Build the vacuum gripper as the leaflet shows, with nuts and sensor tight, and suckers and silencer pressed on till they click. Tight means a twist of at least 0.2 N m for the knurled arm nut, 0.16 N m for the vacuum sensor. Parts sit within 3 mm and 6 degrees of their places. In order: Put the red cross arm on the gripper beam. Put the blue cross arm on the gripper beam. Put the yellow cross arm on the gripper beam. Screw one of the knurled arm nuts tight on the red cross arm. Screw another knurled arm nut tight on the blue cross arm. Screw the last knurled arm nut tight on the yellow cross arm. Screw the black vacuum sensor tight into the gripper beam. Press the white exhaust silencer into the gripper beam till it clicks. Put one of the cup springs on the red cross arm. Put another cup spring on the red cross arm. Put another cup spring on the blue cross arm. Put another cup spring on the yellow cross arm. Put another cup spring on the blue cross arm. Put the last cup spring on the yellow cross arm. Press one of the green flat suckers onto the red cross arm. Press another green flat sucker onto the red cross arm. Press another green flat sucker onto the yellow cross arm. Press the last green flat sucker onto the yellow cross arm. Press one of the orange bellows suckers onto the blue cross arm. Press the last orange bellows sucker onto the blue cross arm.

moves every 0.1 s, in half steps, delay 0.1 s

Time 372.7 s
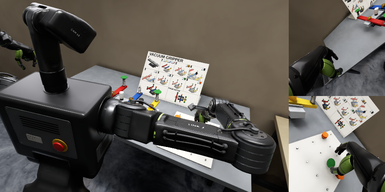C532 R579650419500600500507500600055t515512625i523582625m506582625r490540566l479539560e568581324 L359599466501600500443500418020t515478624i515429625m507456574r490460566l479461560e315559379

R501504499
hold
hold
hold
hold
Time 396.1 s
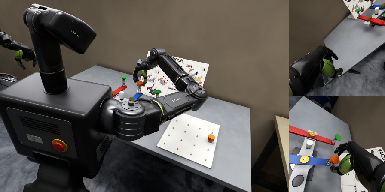C532 R503623483500600500434500576047t515516624i524578625m506578625r490541561l478539555e557596404 L359600467501600500443500418020t515478624i515429625m507456574r490460566l479461560e315560379

R502474496r500500502l500501503
R507454493r500500502l501500502
R527452479500506500500r500500502
R550462460500512500500r500500502
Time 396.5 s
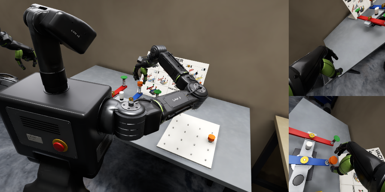C532 R503617482500600500435500576046t515516624i524578625m506577625r490541564l479539559e558593403 L359600467501600500443500418020t515478624i515429625m507456574r490460566l479461560e315560379

R569478445500520500500r500500502
R581494437500524500500
R584504435500524500500
R584506435500524500500t500499500m500501500e540494407
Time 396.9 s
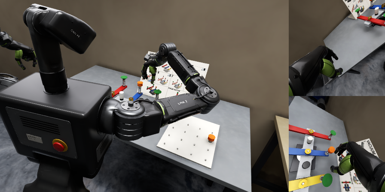C532 R519614470501600501447500585046t515516624i524578625m506577625r490540566l479539560e568593387 L359599467501600500443500418020t515478624i515429625m507456574r490460566l479461560e315560379

R582510436500524500500
R582514436499522501500
R581520437499522501500
R579522439500522500500
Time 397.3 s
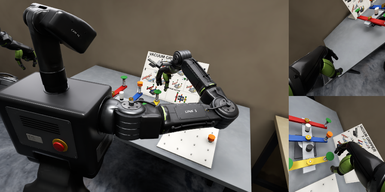C532 R536617457500600501463499593047t515516624i524578625m506578625r490540566l479539560e573592366 L359599467501600500443500418020t515478624i515429625m507456574r490460566l479461560e315559379

R578528440500522500500
R578536440499522499500
R576540441499522499500
R576542441500522500500
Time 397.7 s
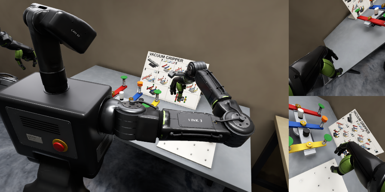C532 R553624444501600500479500598047t515516624i524578625m506578625r490540566l479539560e574590346 L359599466501600500443500418020t515478624i515429625m507456574r490460566l479461560e315559379

R575542440500522500500
R575544440500520500500
R574542441500520500500
R574542441500522500500
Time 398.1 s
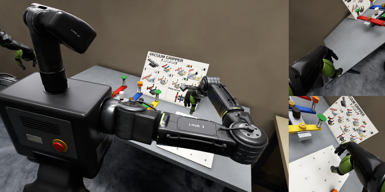C532 R570633431500600501495499600047t515516624i524578625m506578625r490540566l479539560e570585330 L359599466501600500443500418020t515478624i515429625m507456574r490460566l479461560e315559379

R575544443499522499500e482486454
R573544444500522500500i499501500e483490461
R571544447500522500500e486490470
R566542451499522499500e490490480
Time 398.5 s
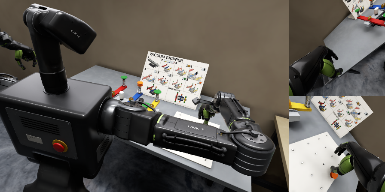C532 R586643418500600501511499599047t515516624i524578625m506578625r490540566l479539560e567582322 L359599466501600500443500418020t515478624i515429625m507456574r490460566l479461560e315560379

R547538465499514499500
R525528480
R509516492
R501506499500500500500
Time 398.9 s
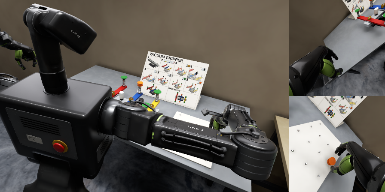C532 R594650411501600500520500598048t515516624i523578625m506578625r490540566l479539560e566581320 L359599466501600500443500418020t515478624i515429625m507456574r490460566l479461560e315560379

hold
hold
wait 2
R498498504
R497498506
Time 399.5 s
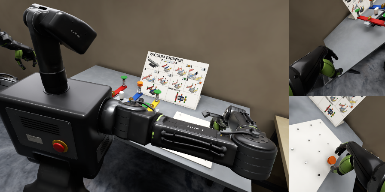C532 R594651412501600501520499598048t515516624i523578625m506578625r490540566l479539560e566581320 L359599466500600500443500418020t515478624i515429625m507456574r490460566l479461560e315560379

R497500506
hold
hold
R500510500
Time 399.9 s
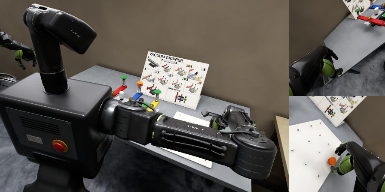C532 R594651412501600500520499598048t515516624i523578625m506578625r490540566l479539560e566581321 L359599466500600500443500418020t515478624i515429625m507456574r490460566l479461560e315560379

R501522499
R501526499
R501522501
R500514500
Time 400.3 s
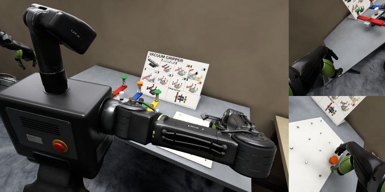C532 R594656412501600500520499598048t515516624i523578625m506578625r490540566l479539560e567582322 L359599466501600500443500418020t515478624i515429625m507456574r490460566l479461560e315560379

R500506500
hold
R499500501
Rt500504500i500496500m500496500
hold
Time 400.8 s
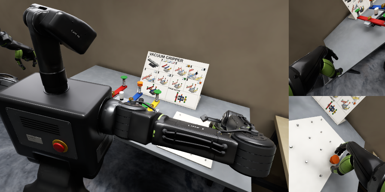C532 R594657412501600500520499598048t515516624i523578625m506578625r490540566l479539560e567582322 L359599466501600500443500418020t515478624i515429625m507456574r490460566l479461560e315560379

Ri500499501m500499500
Rt501507499i500498500m500497499r500500499l500501498
Rt500502500i500499500m500499500r500499500l500501500
Rt501505499i500496499m500496499r500500499l500500499
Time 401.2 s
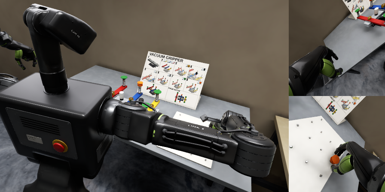C532 R594657412501600500520499598038t515522624i523575625m506574625r490540565l479539559e567582322 L359599466501600500443500418020t515478624i515429625m507456574r490460566l479461560e315560379

Rt500503500i500496500m500496500r500500501l500500501
hold
Ri500497501m500496501l500500501
Rt500502500i500496500m500496500
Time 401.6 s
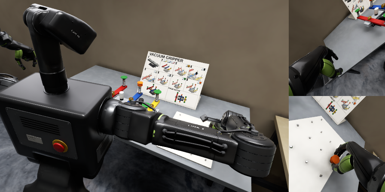C532 R594657412501600500520499598031t515525624i523571625m506570625r490540566l479539559e567582322 L359599466501600500443500418020t515478624i515429625m507456574r490460566l479461560e315560379

Rt500503500i500495500m500496500
R499488501t500498500i500494500m501500500
R497476503t500502500i500499500m500499500
R486464505500498500500t500508499i500498499m500497499r500500498l500500498
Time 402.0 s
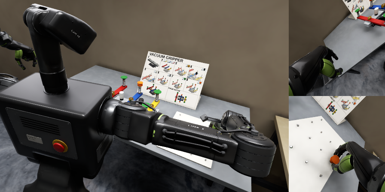C532 R594656412501600500520499598029t515523624i524567626m506568625r490540566l478539560e567581322 L359599466500600500443500418020t515478624i515429625m507456574r490460566l479461560e315560379

R470456508500494500500t501510498r500500497l501500497
R447452513500482500500t501506499m500498499
R430452518500470500500t501506499m500497499r500500497l501501497
R418452520499466501500i499496499r500500497
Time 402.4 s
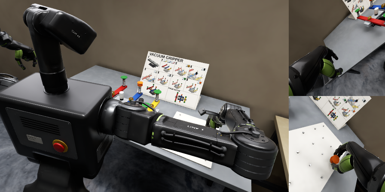C532 R586646414501600501510499599027t516526624i524568625m506568625r490540563l479539557e565580320 L359599466500600500443500418020t515478624i515429625m507456574r490460566l479461560e315560379

R411450521499466501500t500507498m500496499l500500498
R407450522500466500500t500508498r500500497l500500498
R405452524500466500500t500509498i499495499l500500498
R405452524499466501500t500510498m500495498r500501497l500501498
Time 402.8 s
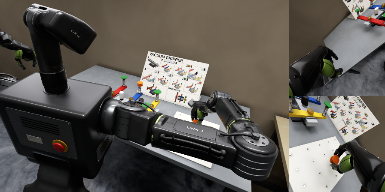C532 R567636418501600501485500599027t516526624i523568625m506567625r490540560l479540554e566581321 L359599466500600500443500418020t515478624i515429625m507456574r490460566l479461560e315560379

R407450522500468503500i500494499l500501498
R407450522500468503500
R407452522500466500500t501510498r499501498l500501498
R407454522500466500500
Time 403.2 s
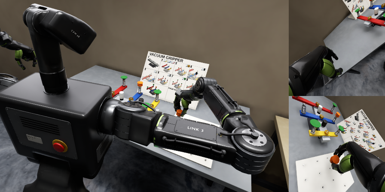C532 R546625423501600500461500592026t515526624i524567625m506567625r490541558l478541552e570584330 L359599466500600500443500418020t515478624i515429625m507456574r490460566l479461560e315560379

R408454524499466501500
R405458524499466501500i499495499m500495499r500502499
R401464525501466501500e515516597
R400474523501466501500e508508601
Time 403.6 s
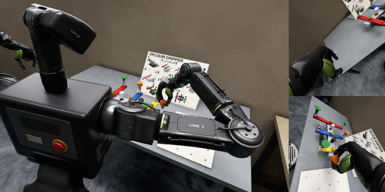C532 R526616428501600500439500579026t515526624i524567625m506567625r490543556l478542551e574589349 L359599466500600500443500418020t515478624i515429625m507456574r490460566l479461560e315559379

R401480522499464501500
R401488522499464501500
R398492525501464501500
R400496523500464500500
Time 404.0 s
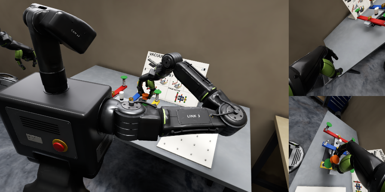C532 R504612433500600500420500560026t515526624i524567625m506567625r490543556l478542551e572592373 L359599467500600500443500418020t515478624i515429625m507456574r490460566l479461560e315559379

R406496521500464500500
R421498517501466501500e465498583
R440502511501472501500e470500562 Le500500500
R459506508501484501500
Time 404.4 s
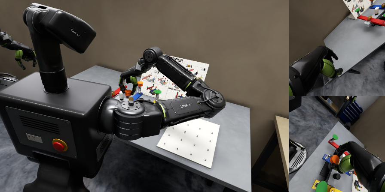C532 R485612438500600500407500537026t515526624i524567625m506567625r490543556l478542551e565592393 L359599467501600500443500418020t515478624i515429625m507456574r490460566l479461560e315559379

R471514504
R484518503
R494526500
R500518497
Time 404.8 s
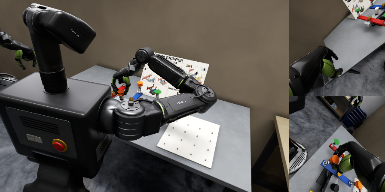C532 R479616439500600500405500533026t515526624i524567625m506567625r490543556l478542551e562594396 L359599467501600500443500418020t515478624i515429625m507456574r490460566l479461560e315559379

hold
hold
hold
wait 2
R504498496
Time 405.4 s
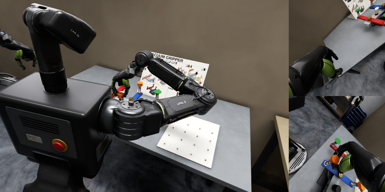C532 R479618439500600501406500533026t515526624i524567625m506567625r490543556l478542551e563595396 L359599467501600500443500418020t515478624i515429625m507456574r490460566l479461560e315559379

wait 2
R503500497
hold
Rt502511497
R503500500t503516496i498492498m500492497
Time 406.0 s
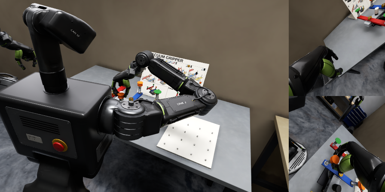C532 R480618439500600501406500533026t515526624i524567625m506567625r490543556l478542551e563595395 L359599467501600500443500418020t515478624i515429625m507456574r490460566l479461560e315559379

R504504502t502517496
R504508502i498491498m500491497
R503510500t501517495
R504508499
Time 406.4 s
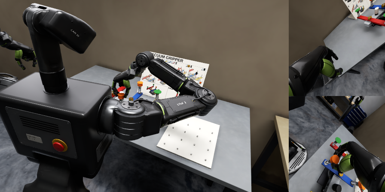C532 R480619439500600500406500533026t517526624i523568626m507566625r490543556l478542551e563596395 L359599467501600500443500418020t515478624i515429625m507456574r490460566l479461560e315559379

R503508497
R501508499
R501508499
R501508499
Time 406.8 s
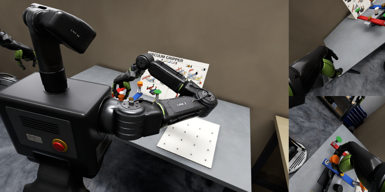C532 R480621439500600501406500533025t517527624i523568626m507566625r490543556l478542551e563597395 L359599467501600500443500418020t515478624i515429625m507456574r490460566l479461560e315559379

R502508496
R503508497
R501508499
R501510499t500517495
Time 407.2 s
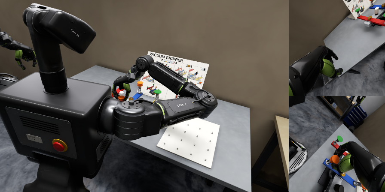C532 R480623439500600501406500533025t517527624i523568626m507566625r490543556l478542551e563598394 L359599467501600500443500418020t515478624i515429625m507456574r490460566l479461560e315559379

R500508497
R503504497
R503498497
R501492499
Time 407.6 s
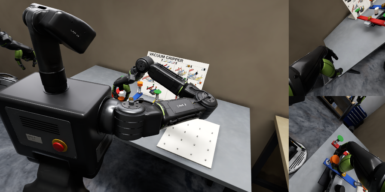C532 R480624439500600501406499533025t516527624i523567626m507566625r490543556l478542551e563598394 L359599467501600500443500418020t515478624i515429625m507456574r490460566l479461560e315559379

R501492499
hold
hold
Rt499510498i500494499m500495499
R501496499t500502500i500499500m500499500
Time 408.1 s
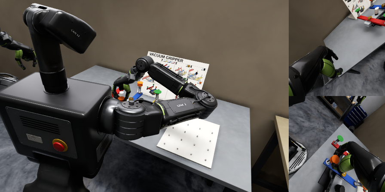C532 R480624439500600501406499533027t517525625i524568626m507567626r490543556l478542551e563598394 L359599467501600500443500418020t515478624i515429625m507456574r490460566l479461560e315559379

Rt500498500i500502500m500502500
R503496497t500497500i499504500m500504500
Rt500493499i499508499m500509499r500499501l500499501
Rt499491500i500509500m500510500r500499502
Rt499494500i500506500m500507500r500498506l500499504
Ri501502500r500499504l501499504
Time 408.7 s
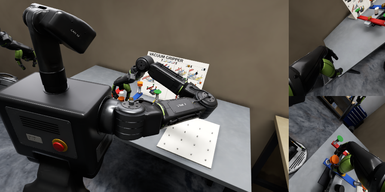C532 R480623439500600501406500533044t516518624i523577626m507576625r490542557l478541551e563598394 L359599467501600500443500418020t515478624i515429625m507456574r490460566l479461560e315559379

Rr500498507l501499506
R501496499r500499505
R504476499l500499504
R510454499r500500502l500500502
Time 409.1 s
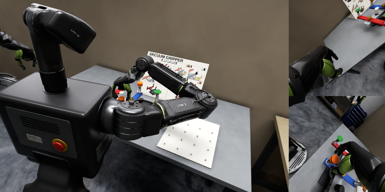C532 R480623439500600500406500533047t516516624i524577625m507578625r490540565l479540558e563597394 L359599467501600500443500418020t515478624i515429625m507456574r490460566l479461560e315559379

R530446497l500500501
R555450496
R578462494
R592476492e528490439
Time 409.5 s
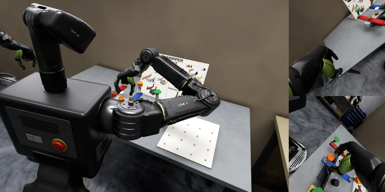C532 R488612439500600501406499533047t516516624i524577625m507578625r490540566l478539559e567593389 L359600467501600500443500418020t515478624i515429625m507456574r490460566l479461560e315559379

R598486492e527492435
R599488493e521494440
R599488493e515494448
R598488492
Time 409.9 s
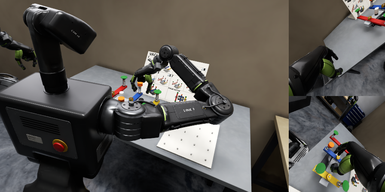C532 R509609438499600501406499533047t516516624i524577625m507578625r490540566l478539559e572592375 L359599467501600500443500418020t515478624i515429625m507456574r490460566l479461560e315559379

R598488492
R598488492
R597486493
R591488493
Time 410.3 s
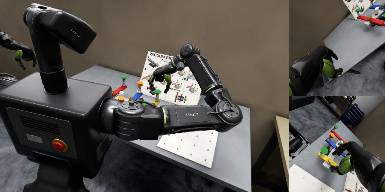C532 R531607436499600501406499533047t516516624i524577625m507578625r490540566l478539559e573591367 L359599467501600500443500418020t515478624i515429625m507456574r490460566l479461560e315559379

R574490495
R554494497
R528496499
hold
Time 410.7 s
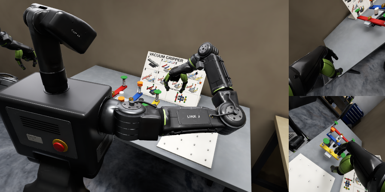C532 R545605435499600501406499533047t516516624i524577625m507578625r490540566l478539559e574591365 L359599467501600500443500418020t515478624i515429625m507456574r490460566l479461560e315559379

hold
hold
hold
hold
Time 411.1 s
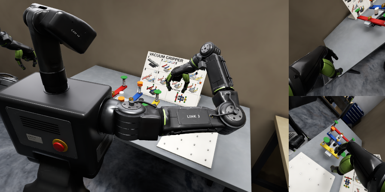C532 R545605435500600501406500533047t516516624i524577625m507578625r490540566l478539559e574591365 L359599467501600500443500418020t515478624i515429625m507456574r490460566l479461560e315559379

hold
R499500501
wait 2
R499498499
hold
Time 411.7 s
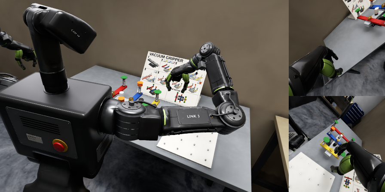C532 R545605435500600501406500533047t516516624i524577625m507578625r490540566l478539559e574591365 L359599467501600500443500418020t515478624i515429625m507456574r490460566l479461560e315559379

hold
hold
hold
hold
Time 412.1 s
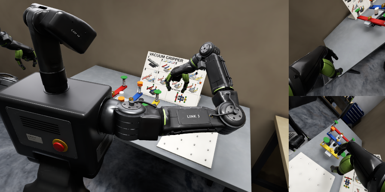C532 R545605435500600501406500533047t516516624i524577625m507578625r490540566l478539559e574591365 L359599467501600500443500418020t515478624i515429625m507456574r490460566l479461560e315559379

hold
hold
hold
hold
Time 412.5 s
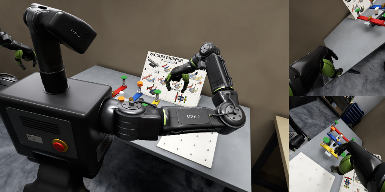C532 R545605435500600501406500533047t516516624i524577625m507578625r490540566l478539559e574591365 L359599467501600500443500418020t515478624i515429625m507456574r490460566l479461560e315559379

done
